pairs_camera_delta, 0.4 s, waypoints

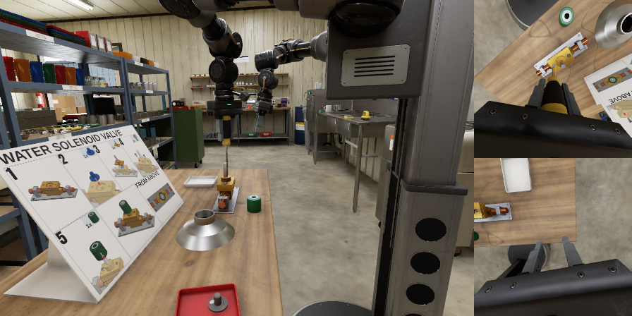R 86 -125 1085, -21 95 21, -6 -23 97, 38. L -38 -71 842, 2 97 24, -80 16 -58, 30. Camera 336, -3 -97 -23

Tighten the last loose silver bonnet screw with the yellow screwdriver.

R: position x=+1 y=+0 z=+0 rotation rx=+0.0 ry=-0.4 rz=-0.1 | L: position x=-1 y=+1 z=-1 rotation rx=-2.1 ry=-53.0 rz=-12.6 grip=-30
